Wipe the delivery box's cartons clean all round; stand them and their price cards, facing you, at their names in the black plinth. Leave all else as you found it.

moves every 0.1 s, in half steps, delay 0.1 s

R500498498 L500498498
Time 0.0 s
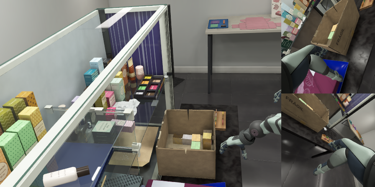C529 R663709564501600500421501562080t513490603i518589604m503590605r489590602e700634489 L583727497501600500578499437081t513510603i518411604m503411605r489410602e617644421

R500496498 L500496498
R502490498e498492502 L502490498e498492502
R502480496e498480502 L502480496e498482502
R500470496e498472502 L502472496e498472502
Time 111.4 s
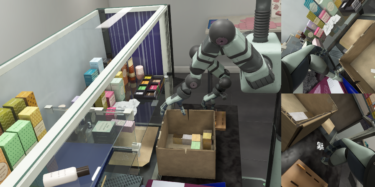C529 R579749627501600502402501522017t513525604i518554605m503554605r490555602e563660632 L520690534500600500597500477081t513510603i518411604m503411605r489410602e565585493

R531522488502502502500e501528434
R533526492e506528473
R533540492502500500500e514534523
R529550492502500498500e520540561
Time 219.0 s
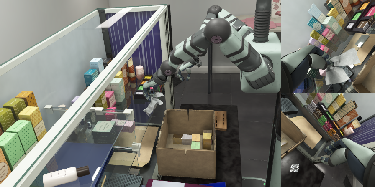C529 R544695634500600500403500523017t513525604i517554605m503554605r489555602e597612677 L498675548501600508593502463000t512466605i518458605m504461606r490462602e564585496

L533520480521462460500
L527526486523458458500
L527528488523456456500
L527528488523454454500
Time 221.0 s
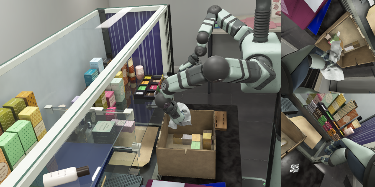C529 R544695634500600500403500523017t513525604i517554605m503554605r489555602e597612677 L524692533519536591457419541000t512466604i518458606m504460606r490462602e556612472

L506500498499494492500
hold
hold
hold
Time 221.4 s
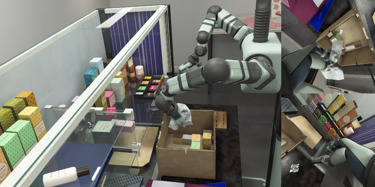C529 R544695634500600500403500523017t513525604i517554605m503554605r489555602e597612677 L525692533518535592453421540000t512466604i518458606m504460606r490462602e556612472

hold
hold
hold
L504500502
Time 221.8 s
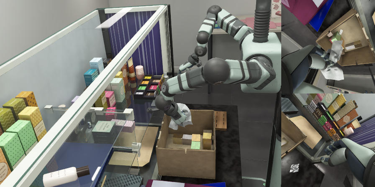C529 R544695634500600500403500523017t513525604i517554605m503554605r489555602e597612677 L525692533518535592453421540000t512466604i518458606m504460606r490462602e556612472

hold
hold
L502498500
hold
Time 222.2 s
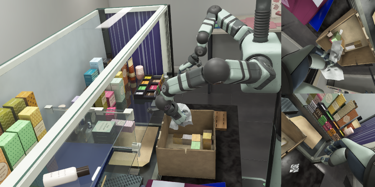C529 R544695634500600500403500523017t513525604i517554605m503554605r489555602e597612677 L525693533518535592453421540000t512466604i518458606m504460606r490462602e556612472

hold
hold
hold
hold
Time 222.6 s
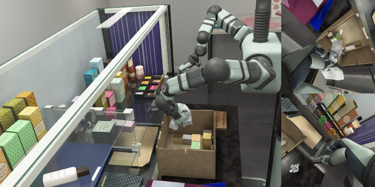C529 R544695634500600500403500523017t513525604i517554605m503554605r489555602e597612677 L525692533518535592453421540000t512466604i518458606m504460606r490462602e556612472

B501504505
B503512518
B505523533
B506533547
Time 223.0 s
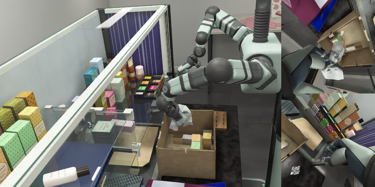C529 R538696626500600499402500518017t513525604i517554605m503554605r489555602e588612670 L525692524513536592451421538000t512466604i518458606m504460606r490462602e559612463

B507542558
B508547566
B508549568
B507548567
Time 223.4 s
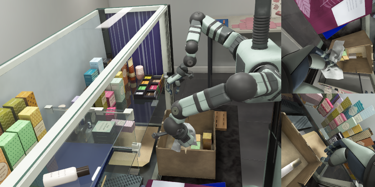C529 R520696584501600500400501498017t513525604i517554605m503554605r489555602e562612639 L527693481495535593445421527000t512466604i518458606m504460606r490462602e573612430

B507544562
B507538555
B505530544
B504520530
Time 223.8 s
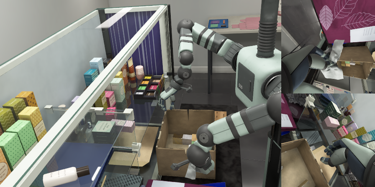C529 R513695547500600501402500481017t513525604i517554605m503554605r489555602e544612609 L537693447479535591441421517000t512466604i518457606m504460606r490462602e590612405

B502509513
hold
hold
hold
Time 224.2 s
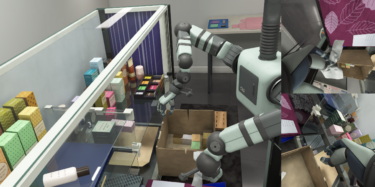C529 R512696544500600500402500479017t513525604i517554605m503554605r489555602e542612605 L538692444477536591441421516000t512466604i518457606m503460606r490462602e593612402

hold
hold
hold
L502498502
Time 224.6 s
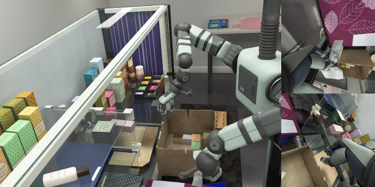C529 R512695543500600500402500479017t513525604i517554605m503554605r489555602e542612604 L538693443477535591441421516000t512466604i518457606m503460606r490462602e593612402

hold
hold
hold
hold
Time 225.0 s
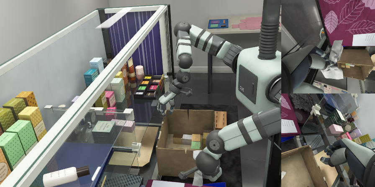C529 R512695543500600500402500479017t513525604i517554605m503554605r489555602e542612604 L538692444477536591441421516000t512466604i518457606m504460606r490462602e593612402

hold
hold
hold
hold
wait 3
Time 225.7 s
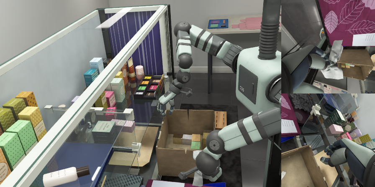C529 R512695543500600500402500479017t513525604i517554605m503554605r489555602e542612604 L538692444477535591441421516000t512466604i518457606m503460606r490462602e593612402

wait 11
R510508501500508496500t500496500i500504500m500504500r500504500
R520518501497518490500t500492500i500507500m500508500r500507500
R534532498497530480500t500490500i500510500m500510500r500510500
R548544499496542472500t500489500i500511500m500511500r500511500
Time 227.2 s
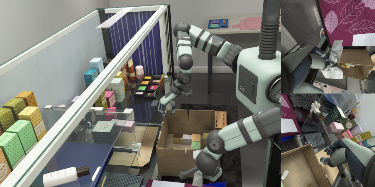C529 R515699543506600499401506488027t513520604i517559605m503559605r489559602e539611599 L538692444477535591441421516000t512466604i518457606m503460606r490462602e593612402

R560554502496554468500t500488500i500511500m500511500r500511500
R571562507498564466500t500488500i500511500m500511500r500511500
R575562513502570468500t500488500i500511500m500511500r500511500
R576558521508574473500t500491500i500509500m500509500r500509500e475522434
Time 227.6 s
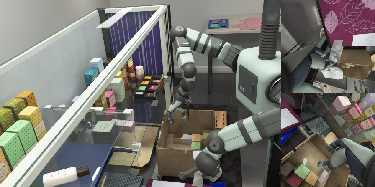C529 R529711543528595488410530530054t513506604i517573605m503573605r489573602e532615585 L538692444477535591441421516000t512466604i518457606m504460606r490462602e593612402

R574550529515576481500e481522427
R573544535521578486500e483528431
R569536541528578494500e489524427
R565528545534578502500
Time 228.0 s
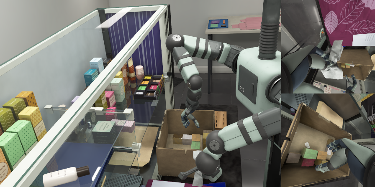C529 R546722549532593482447533578068t512499604i517580605m503580605r489580602e528620569 L538692444477535591441421516000t512466604i518457606m504460606r490462602e593612402

R560520550539574511500e495534430
R554516554543568517500e499530428
R548522551541558517500
R541534543535548515500
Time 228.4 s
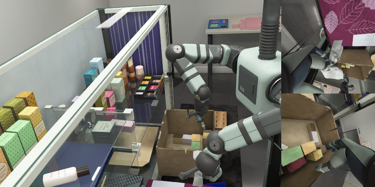C529 R558727560517598498496503600068t512499604i517580605m503580605r489580602e528628555 L538692444477535591441421516000t512466604i518457606m504460606r490462602e593612402

R529552534525534512500
R518566525515520507500
R511566515506510504500
R507558510
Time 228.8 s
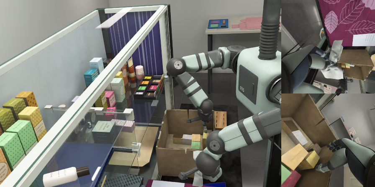C529 R563740567511599512519486597068t512499604i517580605m503580605r489580602e528645551 L538692444477535591441421516000t512466604i518457606m503460606r490462602e593612402

R504542504
R504524502500498500500
R502510502
hold
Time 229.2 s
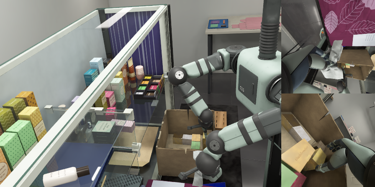C529 R564748568511599512519486597068t512499604i517580605m503580605r489580602e528650549 L538692444477535591441421516000t512466604i518457606m503460606r490462602e593612402

hold
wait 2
R500500504
hold
hold
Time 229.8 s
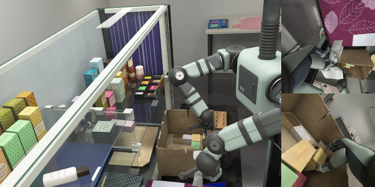C529 R564748568511599512519486597068t512499604i517580605m503580605r489580602e528650550 L538692444477535591441421516000t512466604i518457606m503460606r490462602e593612402

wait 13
R500506500500502500500
R498514500500504500500
R500522500
R502526502
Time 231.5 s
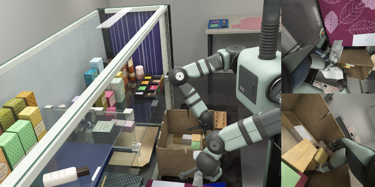C529 R563750567512599512520486597068t512499604i517580605m503580605r489580602e529653549 L538692444477535591441421516000t512466604i518457606m503460606r490462602e593612402

R500528504
R502528504
R504528504
R504528504
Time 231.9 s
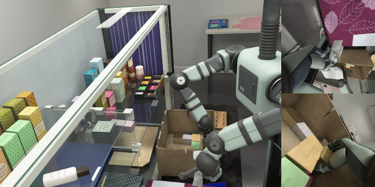C529 R564756568512599512520486597068t512499604i517580605m503580605r489580602e530658549 L538692444477535591441421516000t512466604i518458606m503460606r490462602e593612402

R502522504
R500516504
R502508502
hold
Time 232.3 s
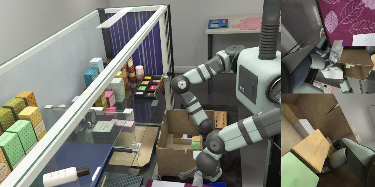C529 R564761568512599512521486597068t512499604i517580605m503580605r489580602e531661548 L538692444477535591441421516000t512466604i518458606m504460606r490462602e593612402

hold
R500500502
hold
hold
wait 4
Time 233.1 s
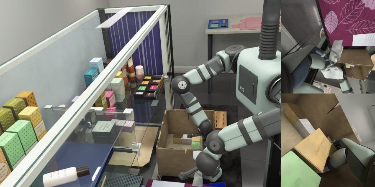C529 R564761568512599512521486597068t512499604i517580605m503580605r489580602e531661548 L538692444477535591441421516000t512466604i518457606m503460606r490462602e593612402

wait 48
Rt500501500i500499500m500499500r500499500 Lt506466480
Rt500504500i500495500m500495500r500496500 Lt505468481i497521489
Rt500505500i500494500r500495500 Lt505469482m501512493
Rt500505500i500494500m500495500r500495500 Lt505469483i497520490
Rt500505500i500494500m500495500r500495500 Lt505470483m501511493
Rt500505500i500494500m500495500r500495500 Lt505470484
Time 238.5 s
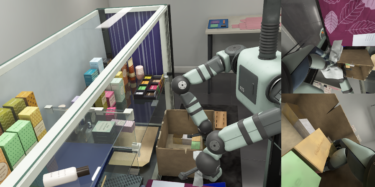C529 R564761568512599512521486597056t513504604i517572605m503574605r489574602e531661548 L538692444477535591441421516000t512466604i518457606m503460607r490462602e593612402

Rt500505500i500494500m500495500r500495500
Rt500505500i500499500m500495500r500495500
Rt500499500m500495500r500495500
Rt500507500i500496500m500499500r500495500
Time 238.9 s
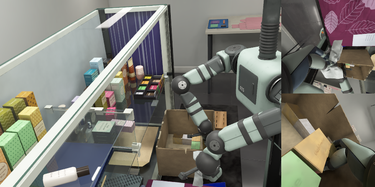C529 R564761568512599512521486597051t513506604i517570605m503569605r489569602e531661548 L538692444477535591441421516000t512466604i518457606m503460606r490462602e593612402

Rt501520498i500489499m500496499r500498500 Lt505471484
Rt502532494i500484498m500494499r500497500
Rt502532493i500484497m500493498r500496499
R502494502t502532493i500482497m500491499
R502486502t501531493i500481497m500490498
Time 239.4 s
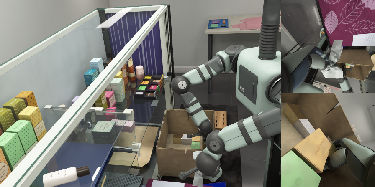C529 R564761568512599512521486597047t513509604i517568605m503568605r489568602e531660548 L538692444477535591441421516000t512466604i518457606m503460606r490462602e593612402

R502468502 Li497520490
R502448502r501496500
R502426502
R502410502e484424523
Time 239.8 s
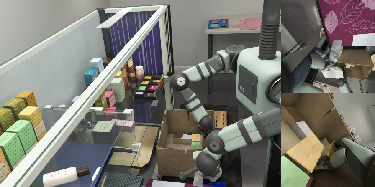C529 R564752568511599512520486597046t513509605i518568605m503568605r489568602e529651550 L538692444477535591441421516000t512465604i518457606m503460606r490462602e593612402

R498402502
R492402505
R480408505498500500500
R464416507
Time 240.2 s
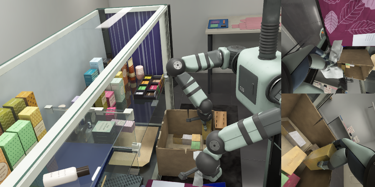C529 R562730568511599512520486597046t513509605i518568605m503568605r490568602e527631556 L538692444477535591441421516000t512465604i518457606m503460606r490462602e593612402

R454434495492498497500
R448454480483494493500
R449476458473488490500e511454541
R455494437463484487500e507474538
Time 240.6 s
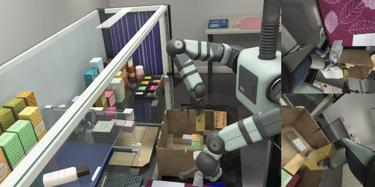C529 R552717565514599503517495598046t513509605i518568605m503568605r490568602e530616565 L538692444477535591441421516000t512465604i518457606m503460606r490462602e593612402

R460500423457480487500e504484532 L499494512494498498500
R460500415453476489500 L494490525488498497500
R458494415453472491500 L487482545479494493500
R454488415452470496500t500532492m501491498 L481474566471492492500
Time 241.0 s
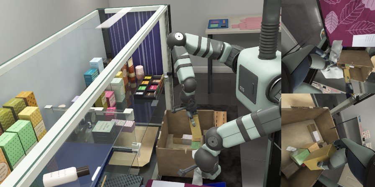C529 R542717546526593474501527596046t513509605i518568605m503568605r490568602e531612571 L537691447477542588439423520000t512465604i518457606m503460606r490462602e590609404

R452480419454470501500 L478468584463490493500
R448472422456468505500 L479464598457486493500
R448462426456468507500 L487464603456484499500
R449456428459466511500 L496462605456484505500
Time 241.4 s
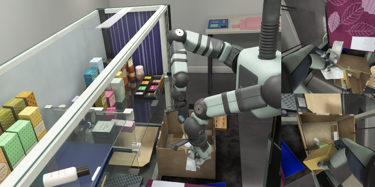C529 R531711527534580451479557579046t513509605i518568605m504568605r490568602e532610576 L532685465472566570433435535000t512465604i518457606m503460606r490462602e581598419

R451452433461468513500 L503466600463484511500
R453450439463470515500 L507472594467484516500
R460456449471474514500 L502488582475488516500
R471468462479480510500 L495508567483492511500
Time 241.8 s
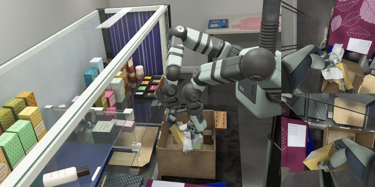C529 R520701512540568439456573552046t513509605i518568605m504568605r490568602e534608579 L532679486458579545435439545000t512465604i518457606m503460607r490462602e574589439

R482480475486488505500 L485526545491494509500
R491492489494496502500 L480536528
R500496494498500502500 L483532515
R504498498t502534491i499480496m500489498 L491522509500500500500
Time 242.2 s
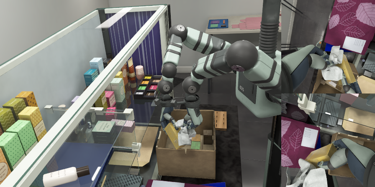C529 R516697508542564436449575542046t513509605i518568605m504568605r490568602e534608580 L528686496453579539436439546000t512465604i518457606m503460607r490462602e567592449

L498512504
hold
hold
hold
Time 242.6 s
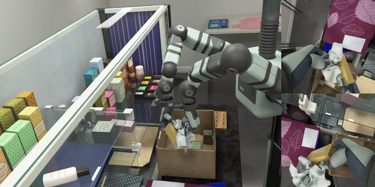C529 R516697508542565436449575542046t513509605i517568605m503568605r490568602e534608580 L527688497453579539436439546000t512465604i518457606m503460607r490462602e566593450

L502500498
hold
hold
R504498498 L502498496
hold
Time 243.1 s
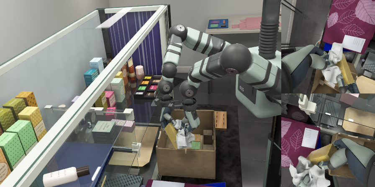C529 R516697508542565436449575543046t513509605i517568605m503568605r490568602e534608580 L527688496453579539436439546000t512465604i518457606m503459607r490462602e566593450

hold
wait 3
L504500500
hold
hold
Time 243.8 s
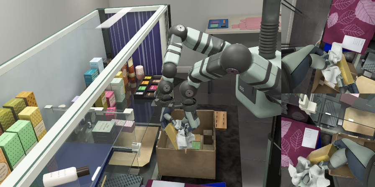C529 R516697507542565436449575543046t513509605i517568605m503568605r490568602e534608580 L527688496453579539436439546000t511465604i518457606m503459607r490462602e566593450

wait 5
L502500500
L500502500
L500504502
L498506502500502500500
L496508504
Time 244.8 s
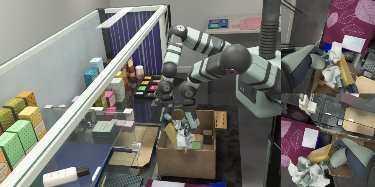C529 R516697507542565436449575543046t513509605i517568605m503568605r490568602e534608580 L526689496453579539436439547000t511465604i518457606m503459607r490462602e565594450

L498508504
L498506502
L496506502502502500500
L496508504
